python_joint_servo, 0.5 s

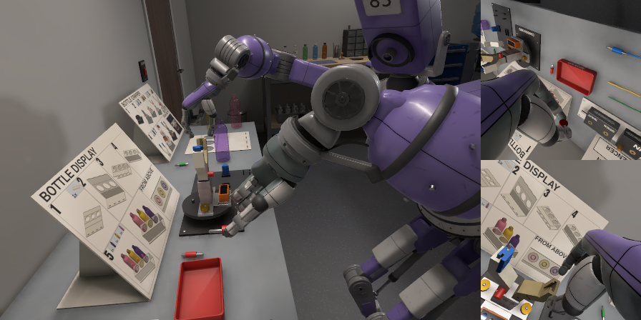R joints 139 27 -86 88 -107 85 -119, 610 -59 1092, 0 -1 -100, 100 -1 0, 21, tips 14 21 124, 15 72 125, 7 43 74, -10 40 66. L joints 110 81 -50 110 91 -79 -91, 522 386 1102, 77 36 -53, 0 82 57, 2, tips 15 -35 125, 16 -59 125, 7 -45 65, -10 -42 58. Torso joints 365. Base. Camera 504 721 1354, 0 -91 -41, -100 3 -7
right.servo_j([2.423, 0.474, -1.504, 1.538, -1.870, 1.483, -2.071])
right.gripper.move(0.021)
right.move_thumb(0.014, 0.021, 0.124)
right.move_index(0.015, 0.072, 0.125)
right.move_middle(0.007, 0.043, 0.074)
right.move_ring(-0.010, 0.040, 0.066)
left.servo_j([1.926, 1.411, -0.870, 1.916, 1.592, -1.378, -1.595])
left.gripper.move(0.002)
left.move_thumb(0.015, -0.035, 0.125)
left.move_index(0.016, -0.059, 0.125)
left.move_middle(0.007, -0.045, 0.065)
left.move_ring(-0.010, -0.042, 0.058)
torso.move(0.365)
base.move(0.000, 0.000, 0.000)

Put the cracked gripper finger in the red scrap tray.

right.servo_j([2.371, 0.491, -1.529, 1.590, -1.920, 1.443, -2.025])
right.move_thumb(0.015, 0.021, 0.124)
left.servo_j([1.925, 1.447, -0.831, 1.747, 1.647, -1.418, -1.789])
left.gripper.move(0.000)
left.move_thumb(0.016, -0.041, 0.122)
left.move_index(0.017, -0.053, 0.123)
left.move_middle(0.007, -0.044, 0.065)
